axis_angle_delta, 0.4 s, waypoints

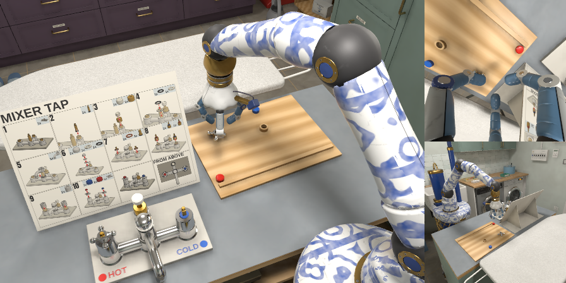R 559 175 127, -1 0 -100, -13 99 0, 37, tips 0 -26 133, 23 13 133, -23 13 133. Base. Camera -121 432 853, 64 -22 -73, -35 -94 -3

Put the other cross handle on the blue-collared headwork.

position: 8.0 -2.6 -6.9; rotation: -0.01 -0.05 1.00 10.7; gripper: 3.7; thumb: 0.0 -0.1 0.0; index: 0.0 0.0 0.0; middle: 0.0 0.0 0.0
base: 0.0 0.0 0.0
